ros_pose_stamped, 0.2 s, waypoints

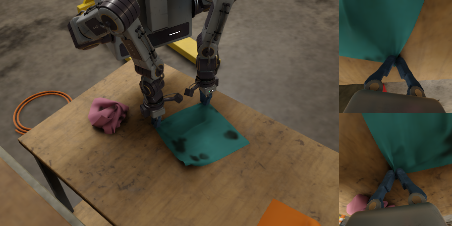R 254 -100 18, 0 0 -100, 100 2 0, 2. L 241 107 14, 0 0 -100, -100 -2 0, 2. Base. Camera 1017 -397 927, -62 29 -73, 46 89 -4
right_pose: {position: {x: 0.2543, y: -0.0997, z: 0.0178}, orientation: {x: 0.699, y: 0.715, z: 0.000, w: 0.000}}
right_gripper: {position: 0.0016}
left_pose: {position: {x: 0.2415, y: 0.1070, z: 0.0144}, orientation: {x: -0.715, y: 0.699, z: 0.000, w: 0.002}}
left_gripper: {position: 0.0017}
base: {forward: 0.0000, left: 0.0000, turn_left: 0.000}

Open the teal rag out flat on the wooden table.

right_pose: {position: {x: 0.2546, y: -0.1000, z: 0.0176}, orientation: {x: 0.699, y: 0.715, z: -0.001, w: 0.000}}
right_gripper: {position: 0.0000}
left_pose: {position: {x: 0.2426, y: 0.1076, z: 0.0135}, orientation: {x: -0.715, y: 0.699, z: -0.002, w: 0.003}}
left_gripper: {position: 0.0000}
